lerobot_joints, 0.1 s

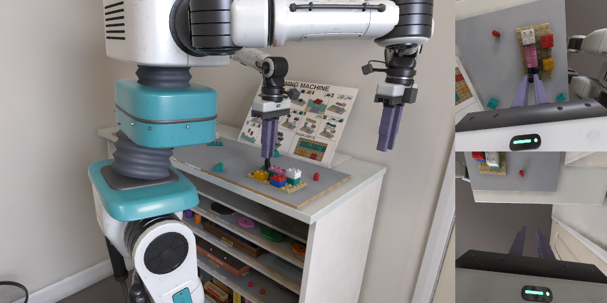R joints 95 33 -102 68 -82 83 -65, 576 -242 153, -1 0 -100, 99 17 0, 26. L joints 85 16 -101 103 -98 78 12, 383 16 77, 0 -1 -100, -97 -24 0, 14. Torso joints 403. Base. Camera -243 -771 395, 50 81 -30, 86 -51 5
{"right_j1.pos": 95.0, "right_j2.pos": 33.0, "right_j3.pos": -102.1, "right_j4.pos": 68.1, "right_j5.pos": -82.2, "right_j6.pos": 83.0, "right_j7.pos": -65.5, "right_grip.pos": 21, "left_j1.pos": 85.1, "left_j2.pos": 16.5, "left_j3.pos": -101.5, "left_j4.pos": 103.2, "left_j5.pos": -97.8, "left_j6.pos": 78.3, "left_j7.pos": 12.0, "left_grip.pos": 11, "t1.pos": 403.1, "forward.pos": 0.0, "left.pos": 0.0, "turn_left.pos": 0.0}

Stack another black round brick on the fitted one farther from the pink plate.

{"right_j1.pos": 94.9, "right_j2.pos": 32.8, "right_j3.pos": -102.1, "right_j4.pos": 67.7, "right_j5.pos": -82.2, "right_j6.pos": 83.0, "right_j7.pos": -65.7, "right_grip.pos": 21, "left_j1.pos": 84.5, "left_j2.pos": 16.3, "left_j3.pos": -101.9, "left_j4.pos": 102.6, "left_j5.pos": -98.4, "left_j6.pos": 77.8, "left_j7.pos": 11.8, "left_grip.pos": 0, "t1.pos": 402.9, "forward.pos": 0.0, "left.pos": 0.0, "turn_left.pos": 0.0}
